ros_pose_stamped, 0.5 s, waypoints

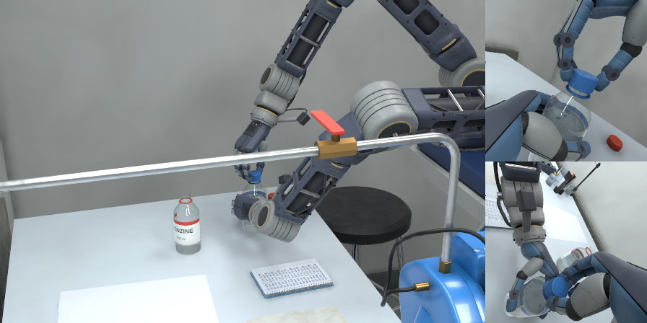R 724 -141 141, -1 0 -100, 85 52 0, 21, tips 12 22 104, 17 57 106, 4 54 105, -10 50 102. L 714 -153 64, -51 -79 -34, -84 54 0, 41, tips 13 -12 104, 18 -64 105, 5 -67 105, -10 -70 102. Camera 1086 1294 787, -21 -90 -38, -97 24 -2
right_pose: {position: {x: 0.7240, y: -0.1411, z: 0.1406}, orientation: {x: -0.488, y: -0.873, z: 0.000, w: 0.003}}
right_gripper: {position: 0.0209}
right_thumb: {thumb_x: 0.0120, thumb_y: 0.0218, thumb_z: 0.1045}
right_index: {index_x: 0.0174, index_y: 0.0569, index_z: 0.1057}
right_middle: {middle_x: 0.0036, middle_y: 0.0537, middle_z: 0.1050}
right_ring: {ring_x: -0.0104, ring_y: 0.0502, ring_z: 0.1024}
left_pose: {position: {x: 0.7141, y: -0.1525, z: 0.0636}, orientation: {x: 0.392, y: -0.718, z: 0.277, w: 0.504}}
left_gripper: {position: 0.0410}
left_thumb: {thumb_x: 0.0130, thumb_y: -0.0119, thumb_z: 0.1043}
left_index: {index_x: 0.0180, index_y: -0.0643, index_z: 0.1049}
left_middle: {middle_x: 0.0047, middle_y: -0.0667, middle_z: 0.1054}
left_ring: {ring_x: -0.0104, ring_y: -0.0699, ring_z: 0.1017}

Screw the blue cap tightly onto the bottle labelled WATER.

right_pose: {position: {x: 0.7223, y: -0.1409, z: 0.1402}, orientation: {x: -0.681, y: -0.732, z: 0.001, w: 0.000}}
right_gripper: {position: 0.0061}
right_thumb: {thumb_x: 0.0160, thumb_y: 0.0446, thumb_z: 0.0966}
right_index: {index_x: 0.0166, index_y: 0.0411, index_z: 0.1009}
right_middle: {middle_x: 0.0040, middle_y: 0.0479, middle_z: 0.1029}
right_ring: {ring_x: -0.0104, ring_y: 0.0509, ring_z: 0.1024}
left_pose: {position: {x: 0.7136, y: -0.1529, z: 0.0607}, orientation: {x: 0.393, y: -0.718, z: 0.276, w: 0.504}}
left_gripper: {position: 0.0263}
left_thumb: {thumb_x: 0.0109, thumb_y: -0.0269, thumb_z: 0.1023}
left_index: {index_x: 0.0176, index_y: -0.0564, index_z: 0.1041}
left_middle: {middle_x: 0.0046, middle_y: -0.0612, middle_z: 0.1044}
left_ring: {ring_x: -0.0094, ring_y: -0.0669, ring_z: 0.1017}
